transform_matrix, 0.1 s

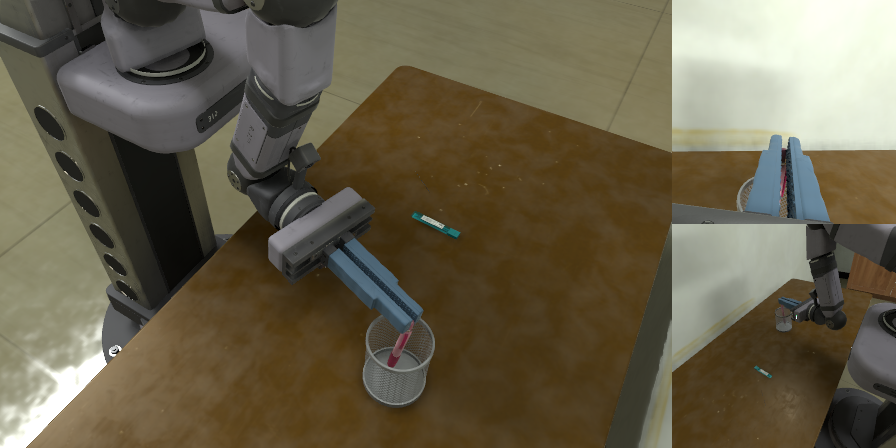R 499 -123 610, 95 -27 -13, -28 -96 0, 7. Camera 611 -457 1145, -35 57 -74, 85 53 0
matrix: 0.120 -0.275 0.954 0.499 -0.034 -0.961 -0.273 -0.123 0.992 0.001 -0.125 0.610; gripper: 0.007

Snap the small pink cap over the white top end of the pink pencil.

matrix: 0.254 -0.275 0.927 0.510 -0.072 -0.961 -0.266 -0.127 0.964 0.001 -0.264 0.609; gripper: 0.000
